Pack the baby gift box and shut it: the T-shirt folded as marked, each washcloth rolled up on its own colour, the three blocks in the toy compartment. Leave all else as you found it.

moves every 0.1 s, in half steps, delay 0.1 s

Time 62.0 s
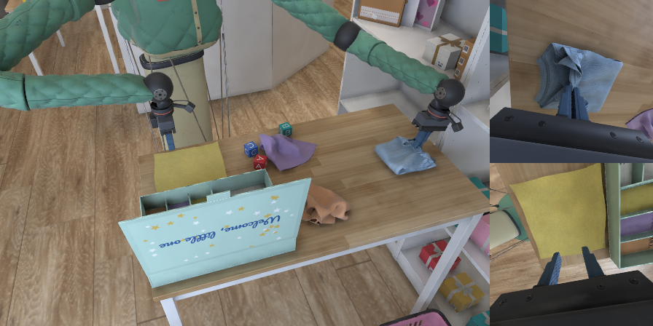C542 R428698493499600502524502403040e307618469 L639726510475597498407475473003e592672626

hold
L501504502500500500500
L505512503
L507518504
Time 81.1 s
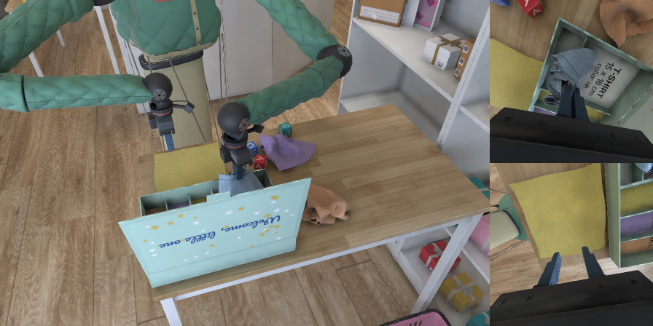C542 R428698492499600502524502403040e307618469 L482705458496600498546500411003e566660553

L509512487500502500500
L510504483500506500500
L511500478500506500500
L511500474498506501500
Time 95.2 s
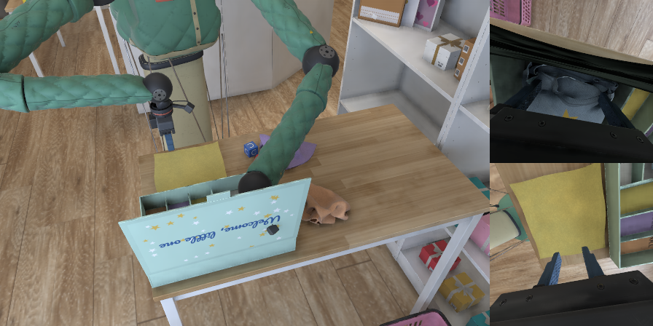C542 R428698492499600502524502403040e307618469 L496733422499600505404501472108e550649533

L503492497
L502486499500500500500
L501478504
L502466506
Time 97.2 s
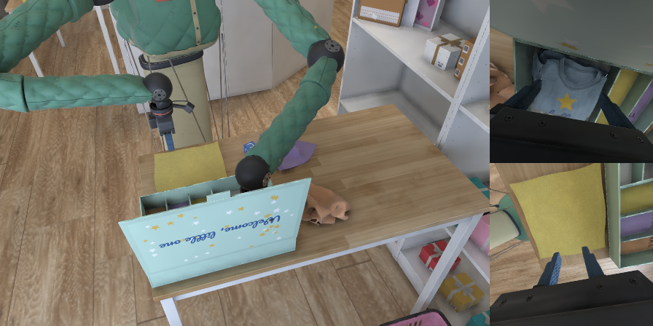C542 R428698492499600502524502403040e307618469 L495723424499600505404500472102e554646534

L497534505
L499528504
L502518501498500501500
L501514502
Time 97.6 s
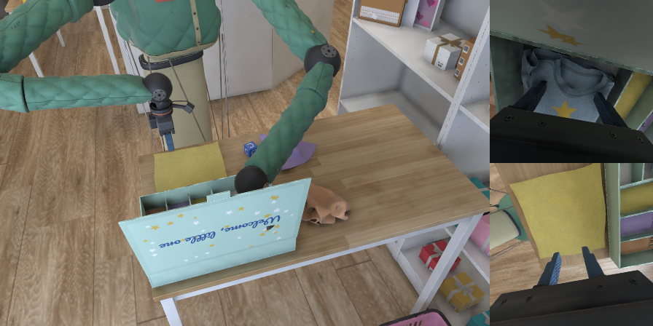C542 R428698492499600502524502403040e307618469 L494731425499600505404500472090e551650534

L503506503
L505498505
L508494506
L510496507
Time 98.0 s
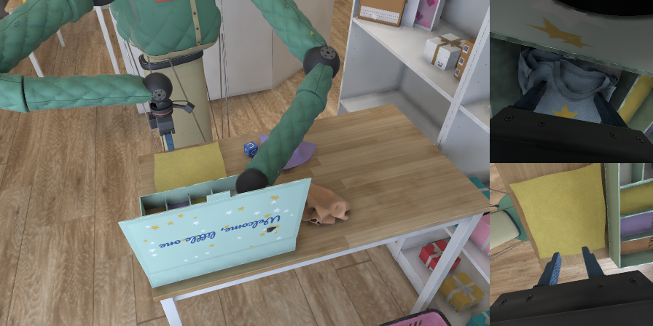C542 R428698492499600502524502403040e307618469 L495734425499600504404500472090e551651535

L513496509
L513496509
L510498506
L507498504
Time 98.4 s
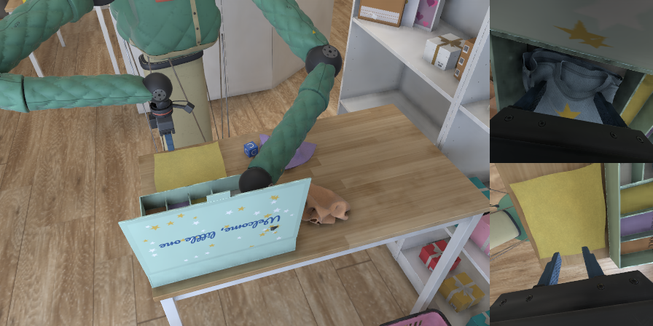C542 R428698492499600502524502403040e307618469 L497733426499600504404500472090e553651536

hold
L501492504
L499484504
L500474506
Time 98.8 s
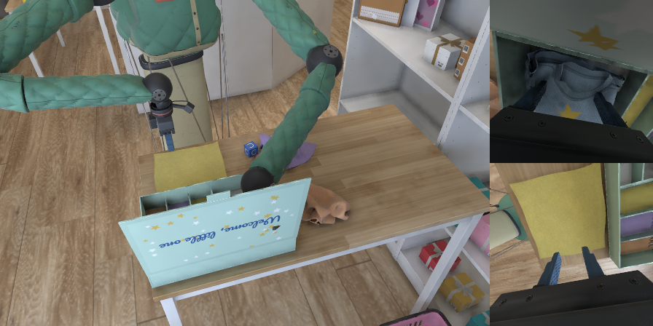C542 R428698492499600502524502403040e307618469 L498733426499600504404500472090e554651537

L498462507e497484488
L494452510
L495438512
L494428516
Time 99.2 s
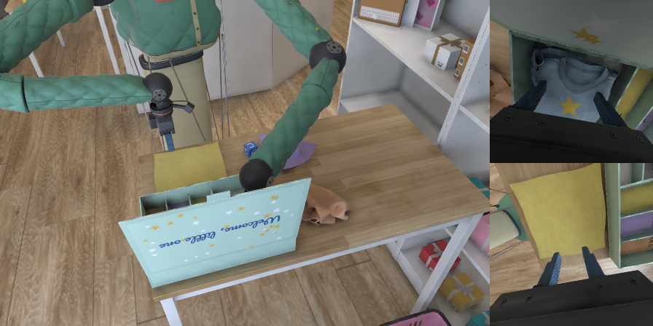C542 R428698492499600502524502403040e307618469 L497726427499600504404500472090e556647537

L492418517
L490416517e505468488
L495444512
L498478507
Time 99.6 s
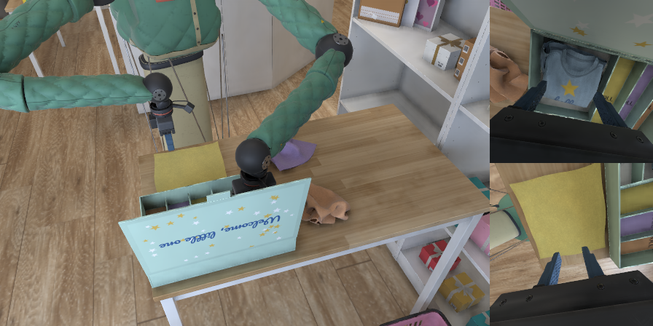C542 R428698492499600502524502403040e307618469 L495710430499600504404500472090e561641537

hold
hold
R503498497500514500500 L518492534500500500492
R506498490500530500500e505498496 L534486569500500500484
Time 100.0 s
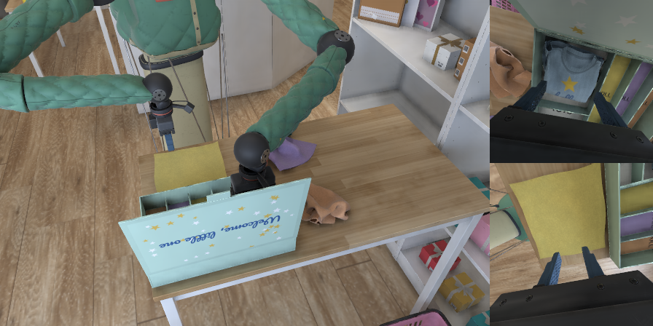C542 R428698492499600502524502403040e307618469 L495708430499600504404500472090e562640537

R508498492500536500500e508504498 L538486583
R509498493498536501495e508508498 L530488583500500500484
R506502492498536501500 L523492583
R507502488500536500500 L519494582502500499492
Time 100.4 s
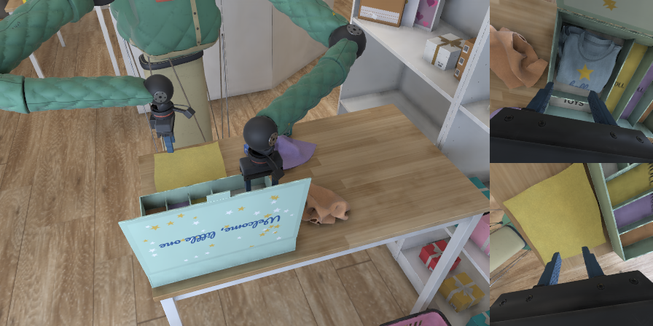C542 R429699490500600502500502400040e308619468 L501705446499600504404500472065e574640549

R507504488500536500500 L512496582e538502547
R507504490500536500500 L506496581501500502492e535498544
R509504493500536500500 L500496581e528504540
R511504495500536500496 L492496581500500500495
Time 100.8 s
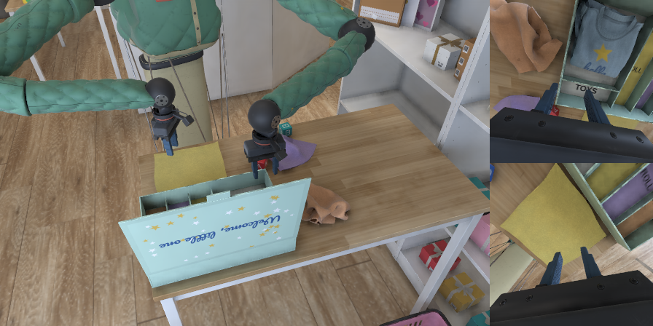C542 R429700487500600503473503404035e308621469 L504705463499600504404500472049e584640560

R511506495498536501500 L481498582
R510506493498534501500 L474502586502500499496
R511506495500534500500 L470506592
R511508495500536500500 L467506597501500502495e514514534
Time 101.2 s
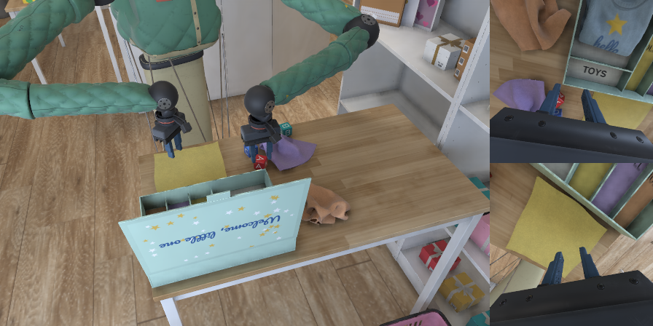C542 R431702485501600502445502416031e310625468 L500705483499600504404500472040e590643571

R513508496500536500500 L463510598501500502500e511514530
R515506496500536500494 L461512598502500499495e505520526
R514508498500536500500 L459514592e502524520
R514510498498536501500e521514494 L457516585500500500495e499524517
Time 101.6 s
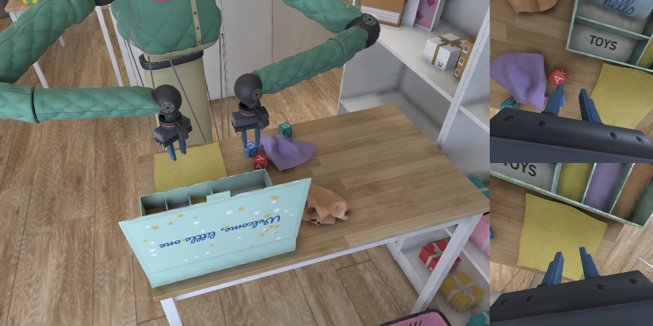C542 R432704484501600502427503432031e312627468 L493707501499600504404500472030e592645577

R515510496498536501500e519512493 L461518569
R518510497500534500500 L462520556
R525514501500526500500 L460524542
R537518504500520500500 L454526536
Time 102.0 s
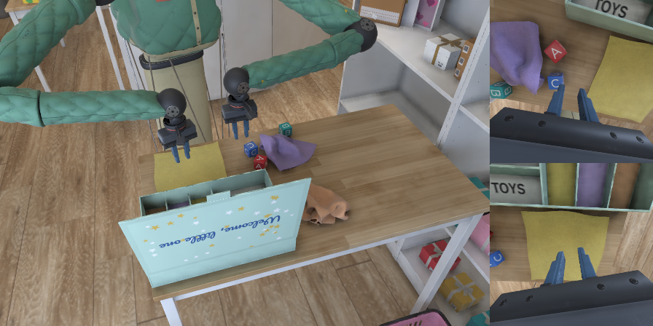C542 R435706483502600502412502453025e315630467 L484711516499600504404500472025e591650580

R550526509500514500500 L447530527
R561532512498514501500 L444534522
R569534516498514501500e579538484 L445536518
R571536517499514498500e580538488 L446536515
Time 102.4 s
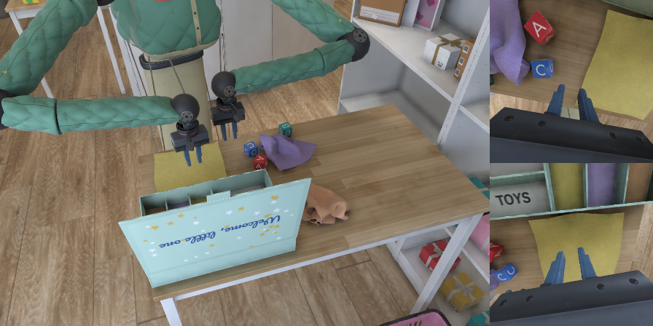C542 R445712485502600501406502465025e326637465 L473718521499600504404500472025e585658576

R563536516499512498500 L455532509
R550536515500512500500 L462532506e472522483
R539534514 L471528502e480516487
R532532510 L481524499e485512492
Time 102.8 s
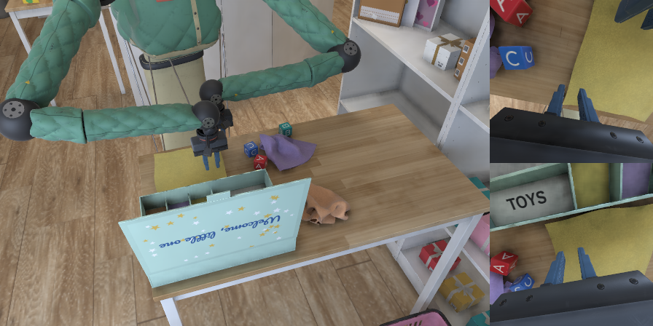C542 R458721488502600502403502475025e340644463 L463726523499600504404500472025e577665572

R523532508 L487522499
R517530508 L492516500
R507518504 L494508502
R503504503
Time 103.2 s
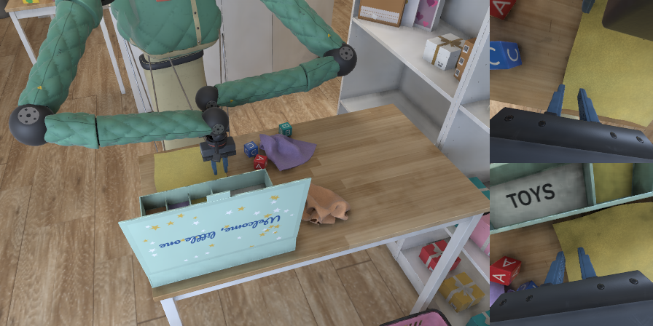C542 R463728489502600502403502475025e346649464 L460732523499600504404500472025e574668571

hold
hold
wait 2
L500498500
hold
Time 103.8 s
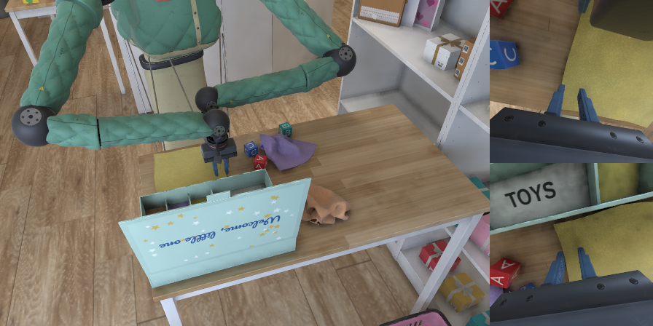C542 R464729489502600501403502475025e347650464 L459732523499600504404500472025e574668571

hold
L499498502
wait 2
R500506500 L501508504
R499516498 L502518506
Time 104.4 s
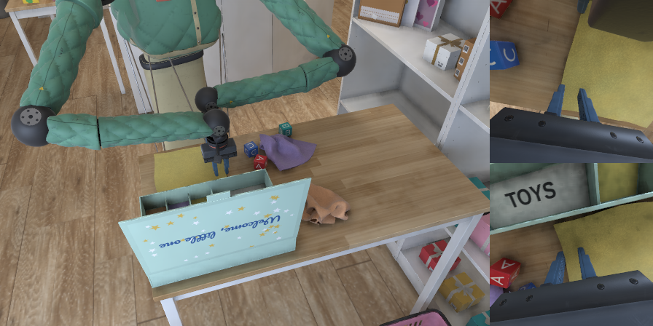C542 R464729489502600501403502475025e347650464 L459732522499600504404500472025e574668570

R500518500 L504520505
R500516500 L503518503
R500514500 L501516504
R499512502 L499512502
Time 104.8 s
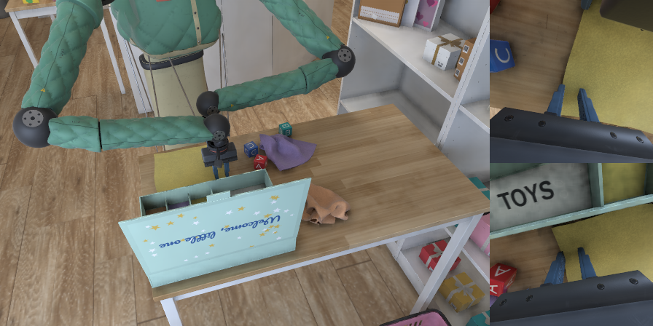C542 R464734489502600501403502475025e347651465 L460737523499600504404500472025e574670572

L499506502
R499504502498502501495 L499504502500500500494
R498504501
R494504502500500500490 L496504501501500502490
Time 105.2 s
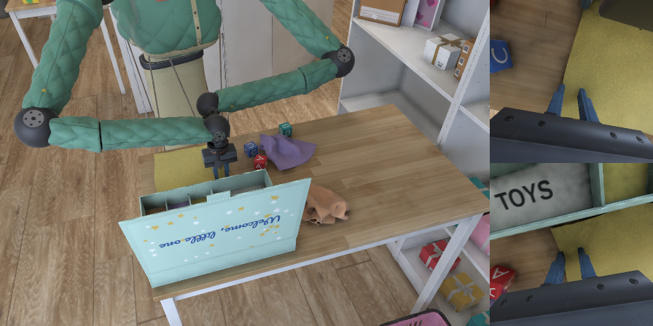C542 R464734489502600501403502476022e347652465 L460738523499600504404500472020e573671572

R494504500 L496504501
R492504500500500500495 L494502502500500500495
R492504500
R492504500500500500496 L494504502500500500496
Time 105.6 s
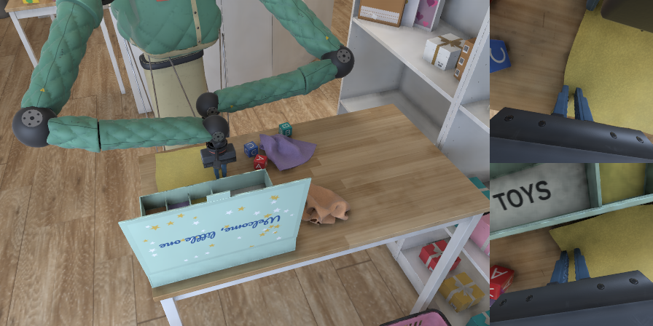C542 R463734488502600501403502476012e346652466 L459737523499600504404500472012e573671572

R492504500 L492504500
R491504498500500500497 L492502502502500499495
R491504498 L492504502
R492504500501500502506 L494504502500500500500
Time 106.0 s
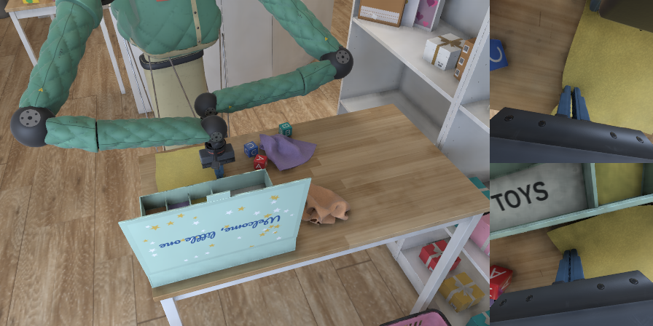C542 R462734488503600501403503476001e344652466 L458737522499600504404500472005e572671571

hold
hold
R496504501498500501495 L499504502500500500490
hold
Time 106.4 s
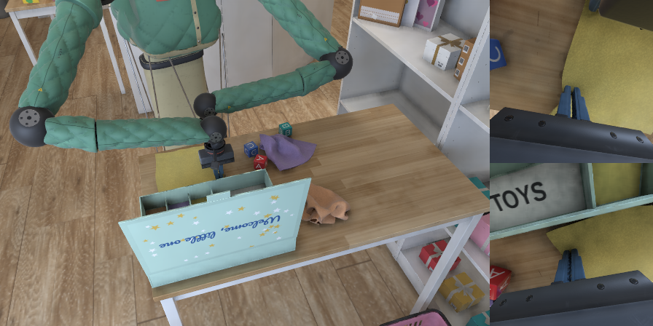C542 R461734488502600501403503476003e344652466 L457737522499600504404500472003e572672571

hold
hold
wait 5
R498490501
R498480501501500502518
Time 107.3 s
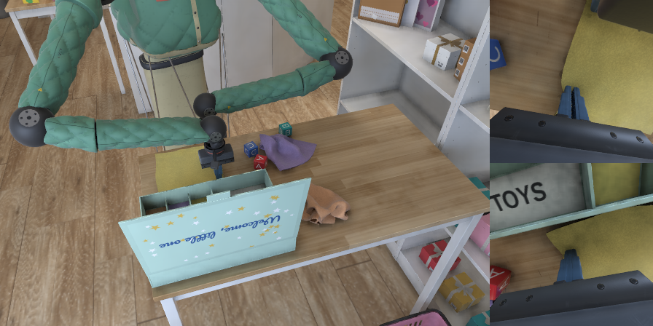C542 R461734488503600501403503476000e344652466 L457738522499600504404500472003e571672571

R499482502
R501488502500500500534
hold
R501496502
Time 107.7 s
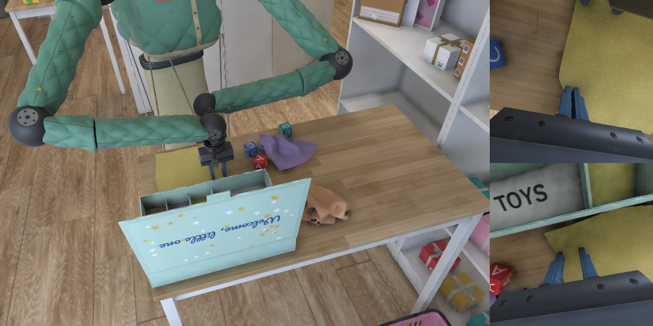C542 R461731488502600501403502476036e344650465 L457737522499600504404500472003e571672570

hold
hold
R501502502
R501506502e508500498
R501512502e508504500
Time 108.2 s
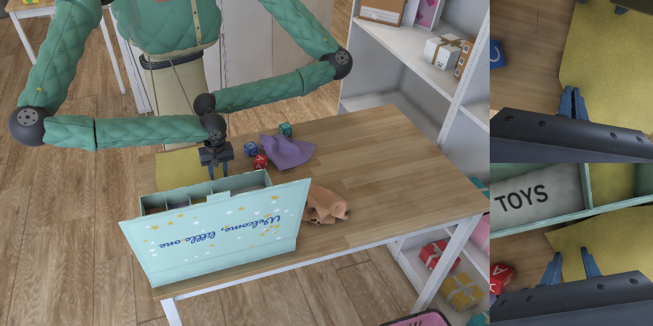C542 R461732488502600501403502476036e344651465 L457738522499600504404500472003e571672571

R501514502e509506502
R499510502
R499502502500500500494
hold
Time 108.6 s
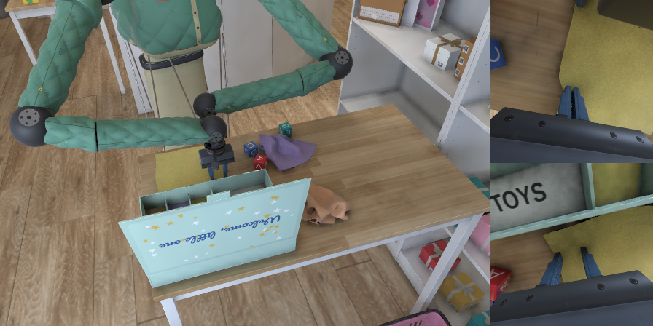C542 R461734488502600501403502476035e344651465 L457737522499600504404500472003e571672571

R496502501500500500490
hold
R496502501498500501496
R494502502
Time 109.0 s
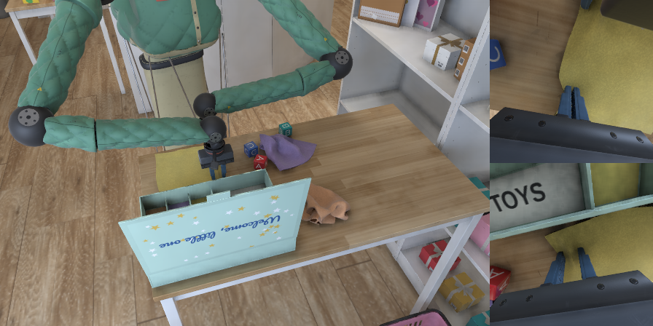C542 R461734488502600501403502476022e344651465 L457738522499600504404500472003e571672571

R494502502500500500495
hold
R496502501500500500495
R494502502
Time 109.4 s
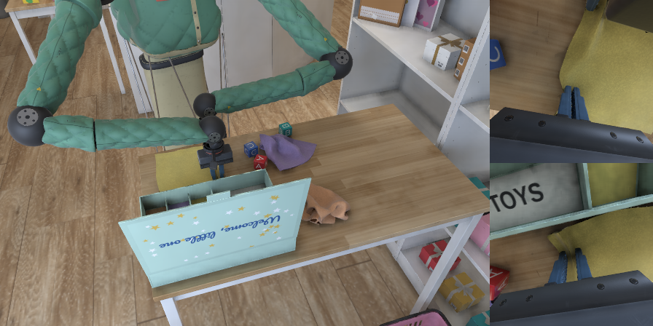C542 R460734488502600501403503476012e343651466 L457738522499600504404500472003e571672571

R494502502500500500497
hold
R496502501500500500497
hold
